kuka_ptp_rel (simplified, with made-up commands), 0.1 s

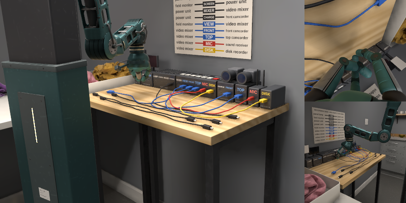R joints -10 2 105 -1 -112 -20, 452 94 65, 51 30 -81, 70 40 59, 17, tips 0 29 105, 9 5 153, -9 5 153. Torso joints 773. Base. Camera -724 -786 355, 79 55 -26, 56 -83 -5

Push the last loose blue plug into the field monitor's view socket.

PTP_REL {A1 -0.84, A2 0.41, A3 -0.52, A4 -0.36, A5 0.35, A6 -5.40}
GRIP(16.6)
SET_thumb({thumb_x 0.0, thumb_y -0.1, thumb_z -1.5})
